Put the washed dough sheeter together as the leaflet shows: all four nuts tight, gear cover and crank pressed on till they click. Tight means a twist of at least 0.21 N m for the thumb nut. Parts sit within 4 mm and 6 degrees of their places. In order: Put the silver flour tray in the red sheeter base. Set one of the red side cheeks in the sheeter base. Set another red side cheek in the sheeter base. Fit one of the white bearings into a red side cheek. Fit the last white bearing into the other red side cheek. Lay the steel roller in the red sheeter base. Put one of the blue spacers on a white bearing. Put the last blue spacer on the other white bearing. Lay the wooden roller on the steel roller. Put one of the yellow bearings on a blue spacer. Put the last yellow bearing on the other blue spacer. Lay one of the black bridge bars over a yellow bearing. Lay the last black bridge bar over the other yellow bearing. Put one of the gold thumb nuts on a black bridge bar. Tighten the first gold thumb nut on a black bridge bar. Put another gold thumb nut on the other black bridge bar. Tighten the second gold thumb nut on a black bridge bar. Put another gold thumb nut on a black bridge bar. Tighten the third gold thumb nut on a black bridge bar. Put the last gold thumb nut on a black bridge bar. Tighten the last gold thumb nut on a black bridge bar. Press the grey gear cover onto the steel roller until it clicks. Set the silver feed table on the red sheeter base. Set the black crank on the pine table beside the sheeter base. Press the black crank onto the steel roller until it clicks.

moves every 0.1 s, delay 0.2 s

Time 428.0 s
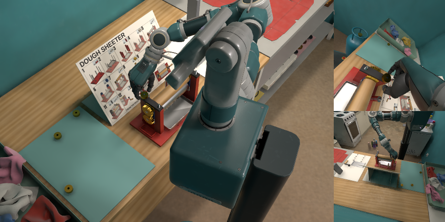C553 R476758464499600500433499426022t514521624i515572625m506544574r490540566l479539560e565680483

R502500499500467500500
R501499499500467500500
R501499499500476500500
R501499498
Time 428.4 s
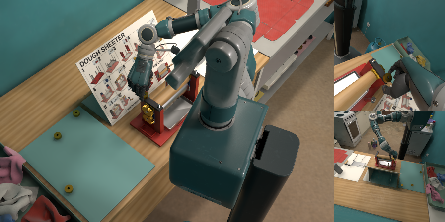C553 R477758465499600499473499404023t514521624i515573625m506544574r490540566l479539560e556684485

R502500498501498499500
hold
hold
R500500499500500500500
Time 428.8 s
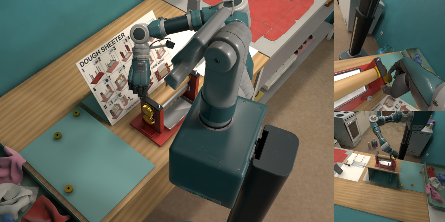C553 R477758465499600499494499400023t514521624i515573625m506544574r490540566l479539560e552686485

hold
hold
R501499498i500501500
Rt501504500i500497500
